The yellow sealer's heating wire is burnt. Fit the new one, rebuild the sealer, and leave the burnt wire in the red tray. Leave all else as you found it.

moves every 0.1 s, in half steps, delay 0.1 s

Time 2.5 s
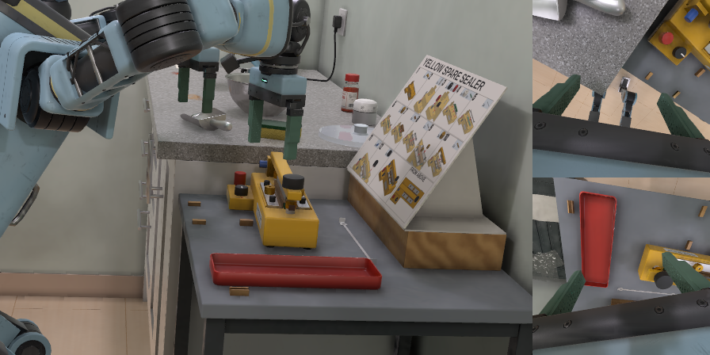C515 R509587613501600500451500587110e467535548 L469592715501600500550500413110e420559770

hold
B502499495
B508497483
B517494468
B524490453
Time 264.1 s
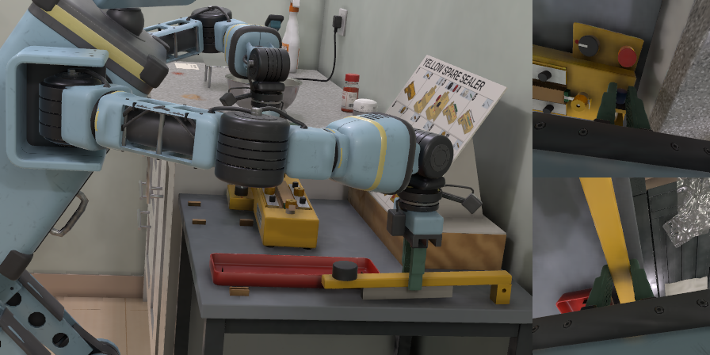C515 R570631585505600501514501401025e501573545 L507620708501600500490500600014e472556776

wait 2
L497500500
L493500501
L484502500
L479502499
L477502498
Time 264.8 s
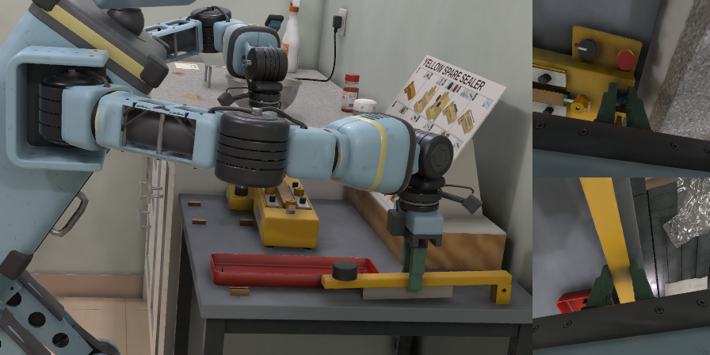C515 R570631585505600501514501401025e501573545 L505620708501600500490500600014e471556777

L477500498
L480500498
L483500498
L484500500
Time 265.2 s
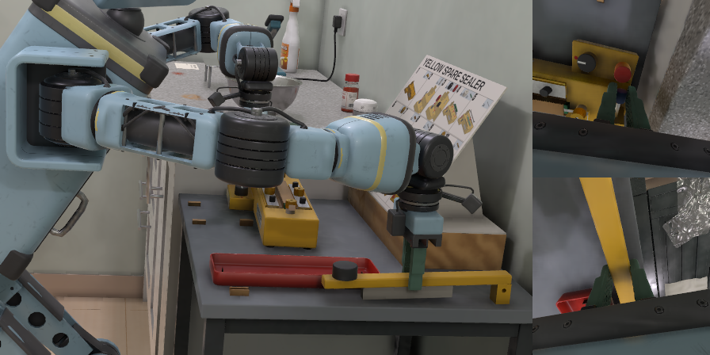C515 R570631585505600501514501401025e501573545 L501620707501600500490500600014e470556777

L487500500
L490500500
L493500498
L497500500
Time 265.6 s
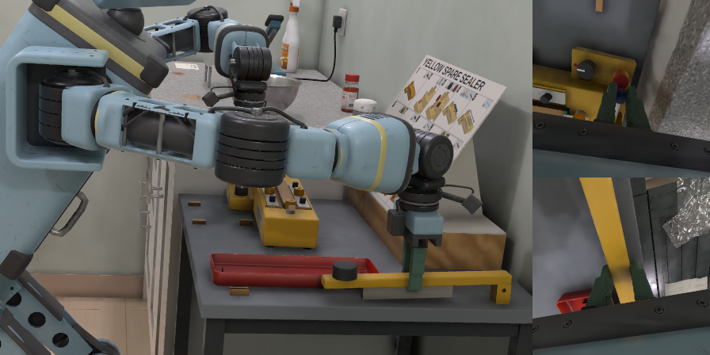C515 R570631585505600501514501401025e501573545 L497620707501600500490500600014e470556778

Le499492498
hold
hold
R500498500
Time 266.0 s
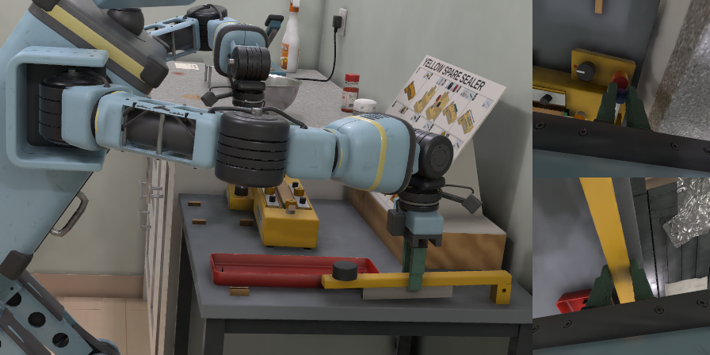C515 R570631585505600501514501401025e501573545 L497620707501600500490500600014e469555778

R500496500
R500490500
R500480500
R500458500
R500432500
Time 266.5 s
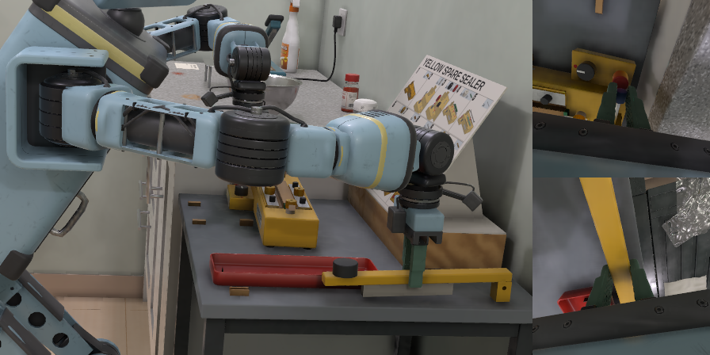C515 R570629585505600501514501401025e501572545 L497620707501600500490500600014e469555778

R500402500
R498380501
R488376507e495442507
R473390517e491446502
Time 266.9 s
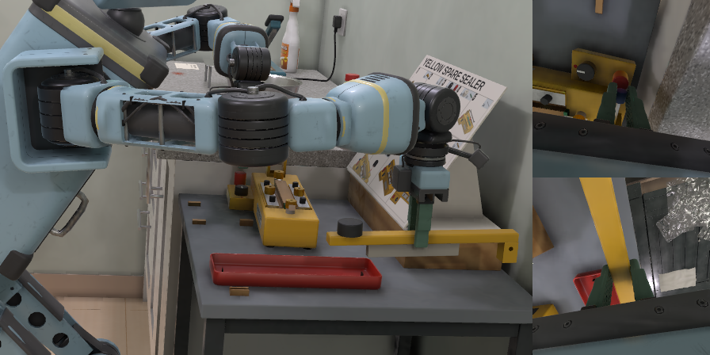C515 R569606585505600502515501401025e500561546 L497620707501600500490500600014e469555778

R442424537
R412462556
R396484572498488501500
R394496579500472503500
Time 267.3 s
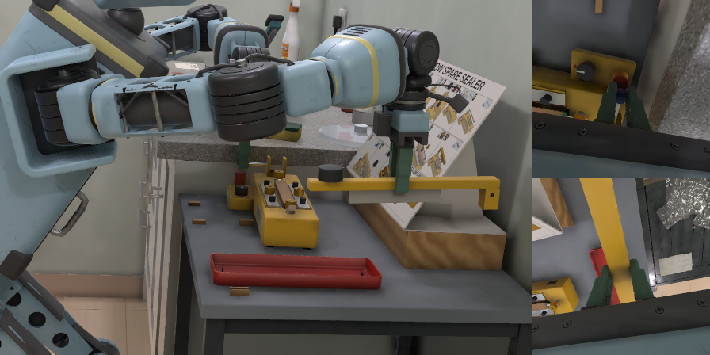C515 R557593592506600501515500401025e497556543 L497620707501600500490500600014e469555778

R400500589499454506500
R406500597499438508500e518492529
R418500608499428511500e530488550
R430500616500426510500e540488571
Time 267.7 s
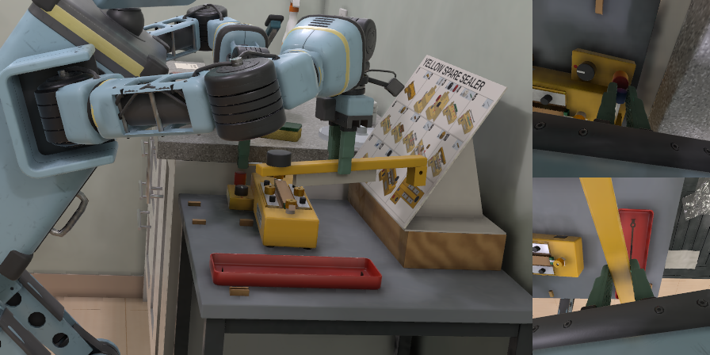C515 R535592610503600501545500411025e498555545 L497620707501600500490500600014e469555778

R444500625500426510500e546492591
R460500628502428509500e546496607
R472500631505430509500e539498615
R481502632505432509500
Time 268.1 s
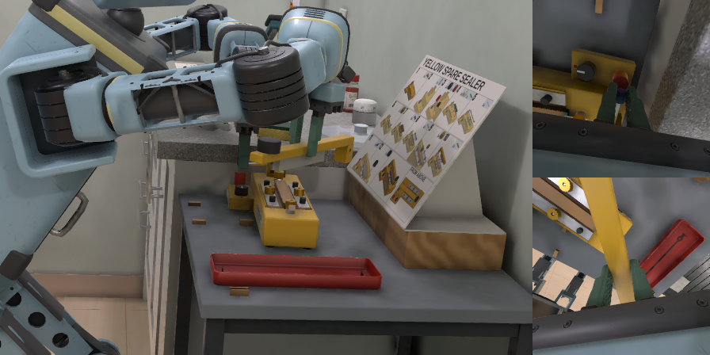C515 R522592640495600499589505454025e509553570 L497620707501600500490500600014e469555778

R489510630506436508500
R495522617508442506500
R499540581507456505500
R500550541504470502500
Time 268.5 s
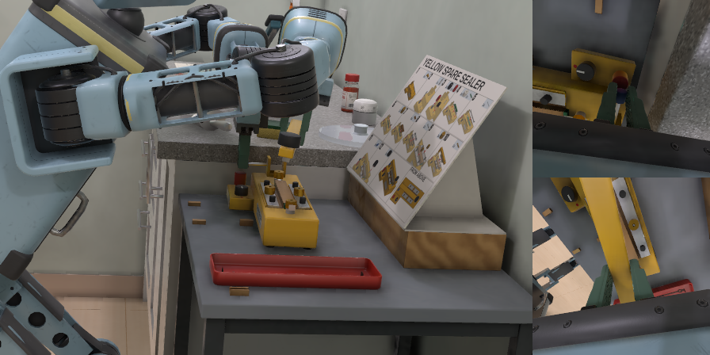C515 R519594664489599499599511495025e512555590 L497620707501600500490500600014e469555778

R501538514503486500500
R501520504
R500506500
hold
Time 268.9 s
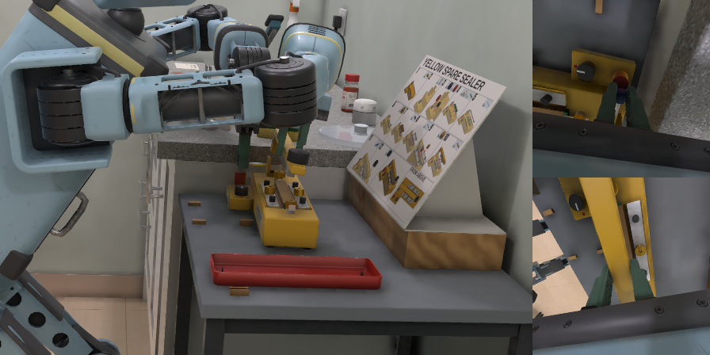C515 R519602670488599500599512509025e512560595 L497620707501600500490500600014e469555778

hold
R500502500
R500506500498500501500
R502510499498500504500
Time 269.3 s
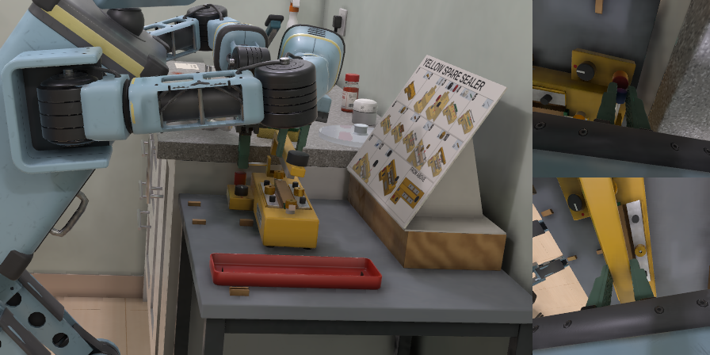C515 R519603670488599499599512509025e513561595 L497620707501600500490500600014e469555778

R503508500499500506500
R504506499501500504500
R506502501
R506498501
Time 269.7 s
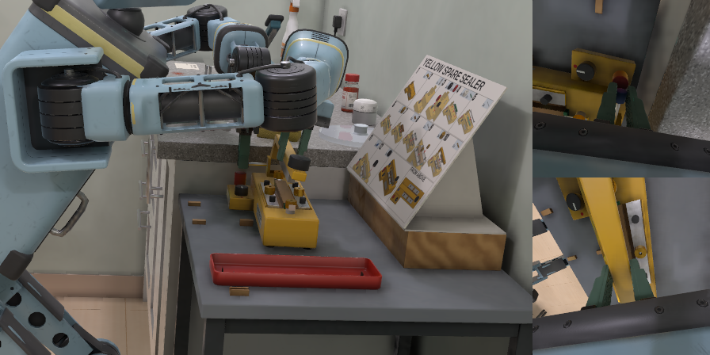C515 R520605669485599499598515509025e513562596 L497620707501600500490500600014e469555778

R506498501
R500502500500500490500
R497506500501502479500
R494506499498502478500
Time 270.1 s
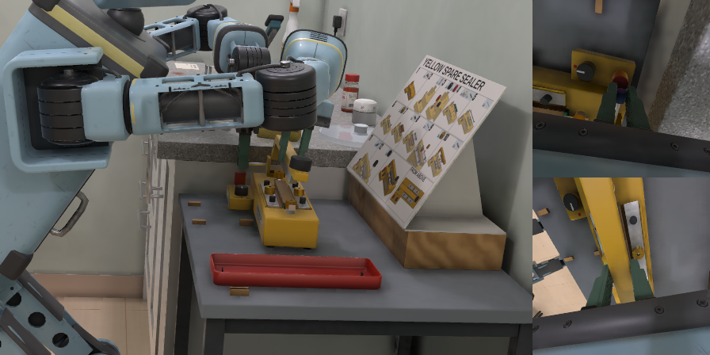C515 R520606670492600499599508510025e513561595 L497620707501600500490500600014e469555778

R494506499493502482500
R496502501483500488500
R498496504478500495500
R498500504484500500500
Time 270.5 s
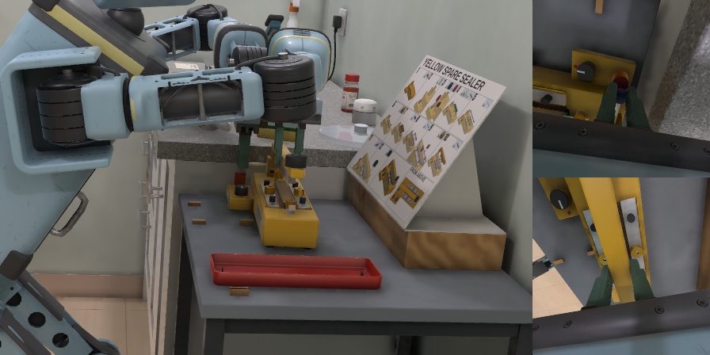C515 R519606670501600491600499509025e512559597 L497620707501600500490500600014e469555778

R500508503
R500508503
R499502506
hold
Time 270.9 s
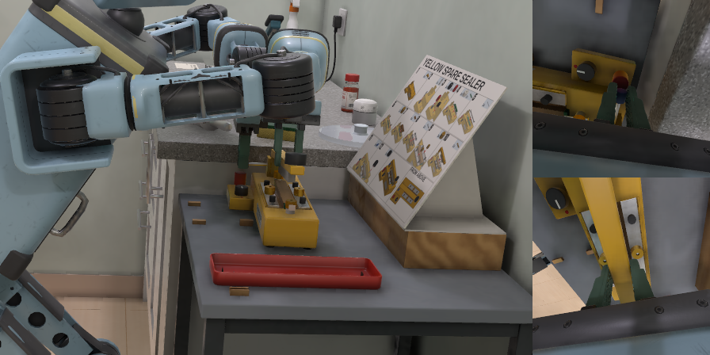C515 R519608671501599487600500509025e511558602 L497620707501600500490500600014e469555778

R500500503
R500510500506500501500
R499520496513500500500
R499524493516500500500
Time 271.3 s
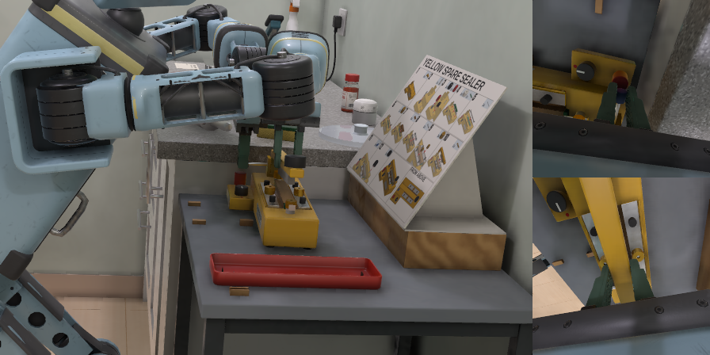C515 R519610671501600491600500509025e512560599 L497620707501600500490500600014e469555778

R499524493514500501500
R501518494510500502500
R500512497507500502500
R500506497503500500500
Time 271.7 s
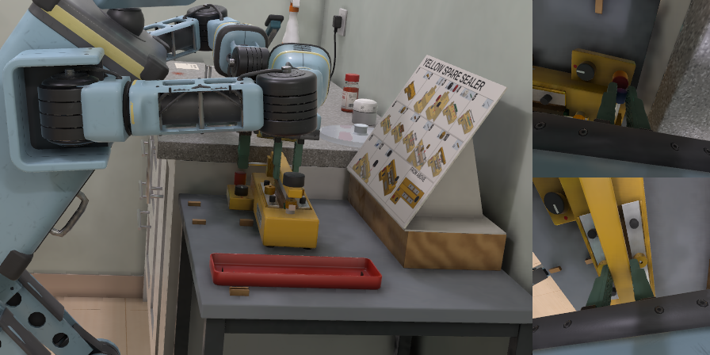C515 R519614670500600500600500509025e513564593 L497620707501600500490500600014e469555778

hold
hold
R499502498500500500521
hold
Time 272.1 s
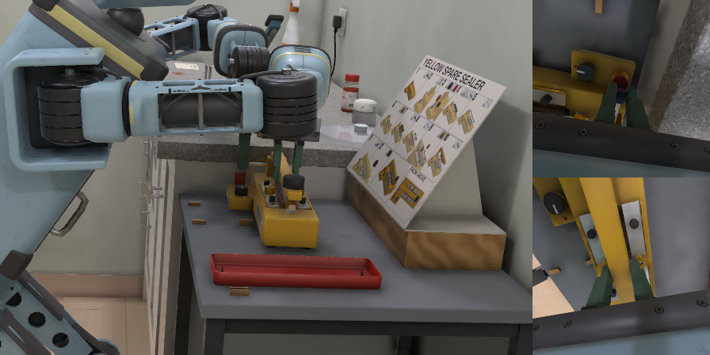C515 R519614670500600500600500509028e513564593 L497620707501600500490500600014e469555778

R500500500
hold
R500496500
R500492500
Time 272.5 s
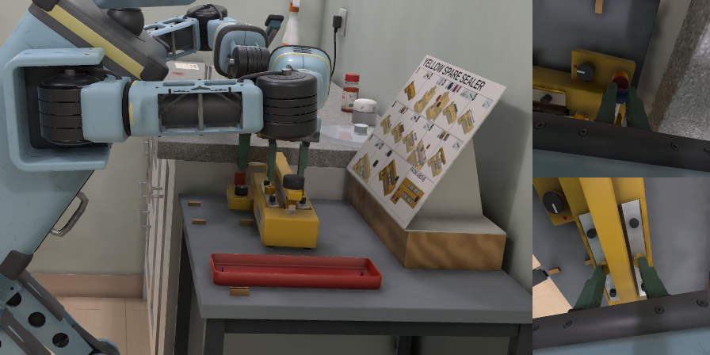C515 R519614670500600500600500509046e513564593 L497620707501600500490500600014e469555778

R500484500e498486501 L503500500
R500472500e497476500 L507500499
R501460494500500500540 L508500501
R500450484500500500540 L506500501
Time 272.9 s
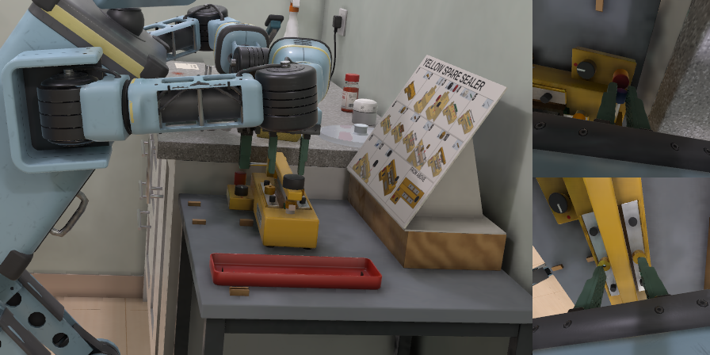C515 R519609669500600500600500509049e513560593 L498620707501600500490500600014e470555778

R499438464500500500539 L506500501
R497430443
R497426430
R499432429
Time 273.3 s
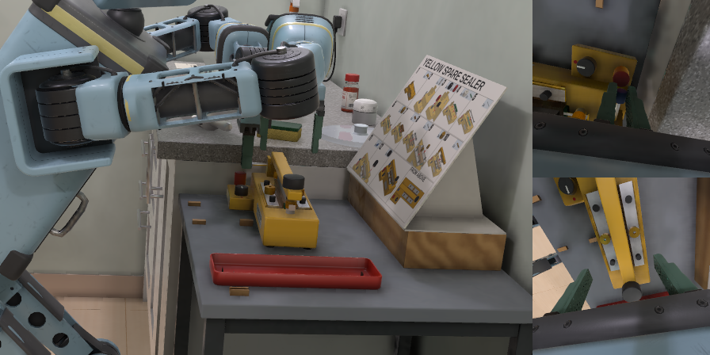C515 R518594658501600501600499509088e511553583 L499620707501600500490500600014e470555778

R499448436e479456442
R498470450e479460452
R498488468
R500498487
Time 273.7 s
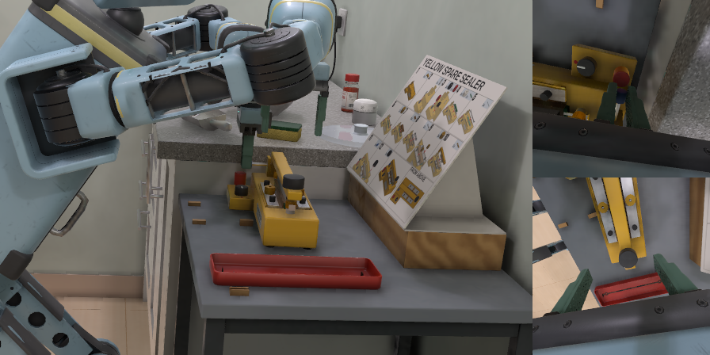C515 R518586647501600500600499509088e508547572 L499620707501600500490500600014e470555778

L500500500
hold
hold
L513500500
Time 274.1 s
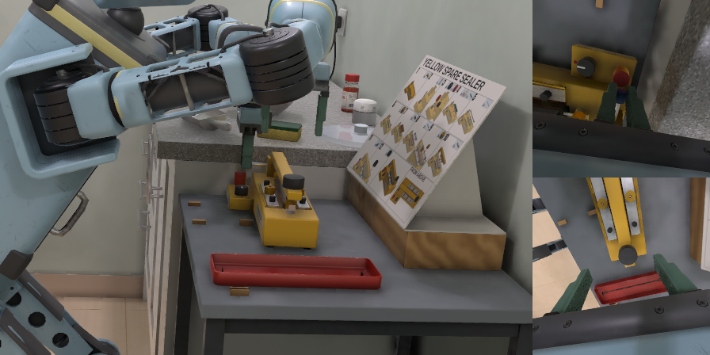C515 R518586647500600500600500509088e508547572 L499620707501600500490500600014e470555777

L524500501
L527500501
L525500503
L523500502
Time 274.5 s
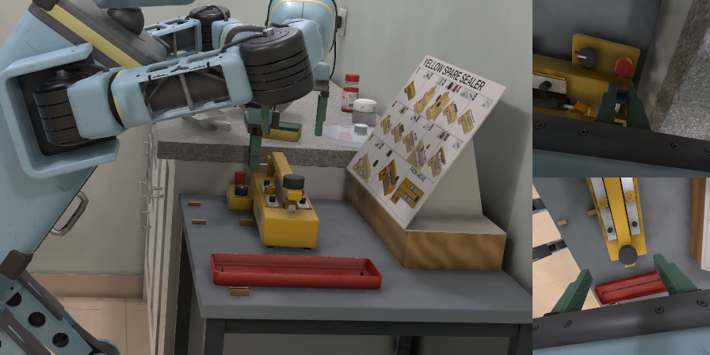C515 R518586647500600500600500509088e508547572 L504620707500600500490500599014e471556777

L520500502
L516500500
L513500500
hold
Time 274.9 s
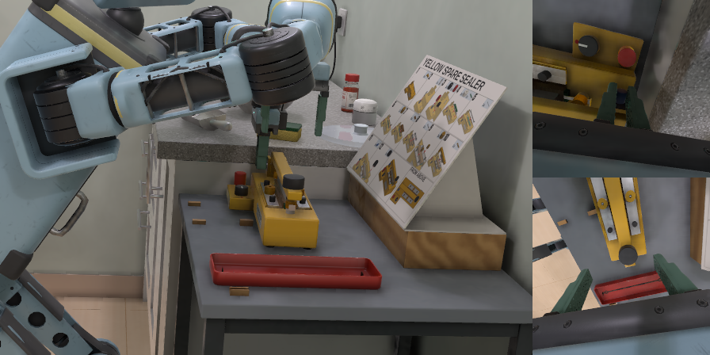C515 R518586647500600500600500509088e508547572 L507620708500600500490500600014e472556775

hold
hold
L503502500499500498516
hold
hold
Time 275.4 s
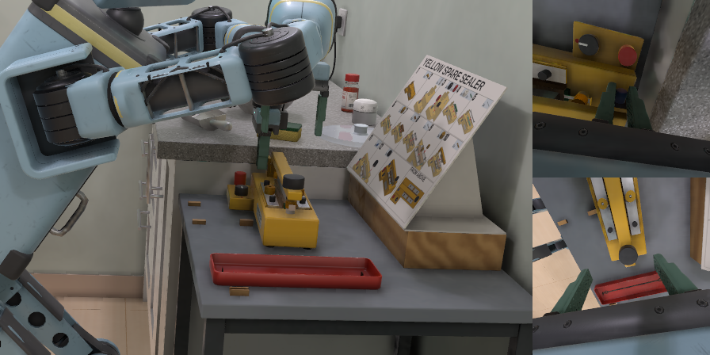C515 R518586647500600500600500509088e508547572 L508620708500600500490500600024e472556776

hold
L498498501
L498492501
L500484500
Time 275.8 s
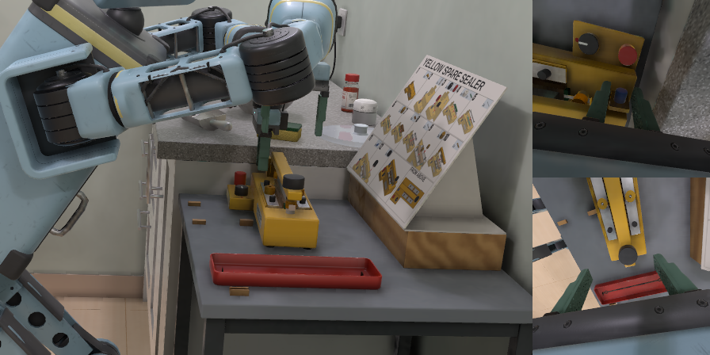C515 R518586647500600500600500509088e508547572 L508620708501600500490500600030e472556776

L499468498
L498452501500500500540
L497436513500500500540
L495422525502500499540e470464514
